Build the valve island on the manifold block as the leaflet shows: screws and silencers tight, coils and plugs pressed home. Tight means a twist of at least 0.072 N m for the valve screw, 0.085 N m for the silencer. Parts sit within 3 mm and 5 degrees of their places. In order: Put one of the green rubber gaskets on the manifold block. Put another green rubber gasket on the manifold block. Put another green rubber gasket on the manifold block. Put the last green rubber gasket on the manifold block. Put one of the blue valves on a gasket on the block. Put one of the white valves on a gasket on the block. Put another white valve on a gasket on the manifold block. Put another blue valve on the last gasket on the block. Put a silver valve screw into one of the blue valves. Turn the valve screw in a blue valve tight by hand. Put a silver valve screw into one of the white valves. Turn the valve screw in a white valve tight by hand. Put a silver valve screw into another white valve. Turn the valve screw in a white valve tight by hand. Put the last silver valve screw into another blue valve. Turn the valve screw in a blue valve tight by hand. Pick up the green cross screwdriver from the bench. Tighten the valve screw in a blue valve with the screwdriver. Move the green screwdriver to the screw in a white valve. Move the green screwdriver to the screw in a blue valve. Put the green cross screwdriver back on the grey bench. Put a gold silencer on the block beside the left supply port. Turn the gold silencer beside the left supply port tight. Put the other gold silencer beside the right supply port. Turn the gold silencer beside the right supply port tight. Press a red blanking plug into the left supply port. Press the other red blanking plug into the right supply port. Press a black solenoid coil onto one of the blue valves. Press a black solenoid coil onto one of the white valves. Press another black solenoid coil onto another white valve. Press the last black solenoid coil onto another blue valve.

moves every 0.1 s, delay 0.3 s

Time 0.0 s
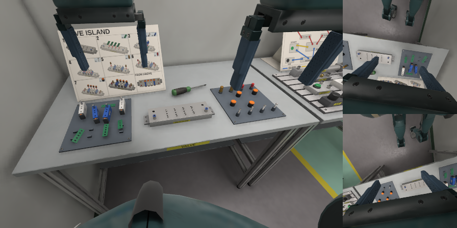C544 R542533301500600501401500488110e610494276 L472537322500600500401500487110e410494281 E493544

hold
B501499501
B502495502
B504489504
B507484506
B509480508
B511476510
B513472511
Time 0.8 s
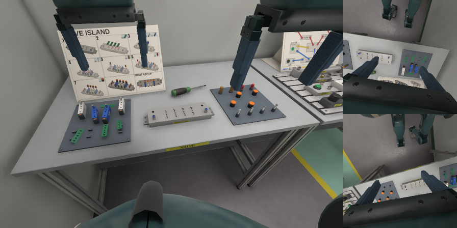C544 R542533301500600501401500488110e611494276 L472537323500600500401500487110e411494281 E493544

B514469513
B515467514
B515465514
B516464514
